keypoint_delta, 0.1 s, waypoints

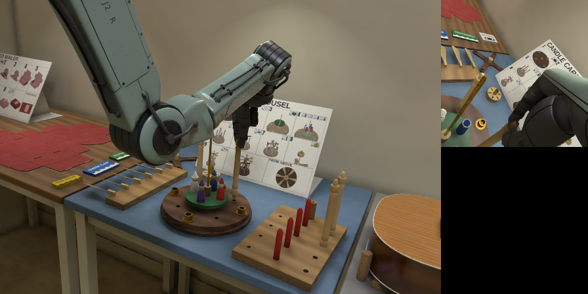R 75 312 951, -1 100 4, -18 -4 98, 4, tips 19 40 149, 21 72 150, 8 54 76, -14 51 68. Base. Camera 527, 2 34 94, 100 -7 0

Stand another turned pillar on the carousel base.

R500500500500500504501500495t503513497i502487496m500500500r500499500 B499500500
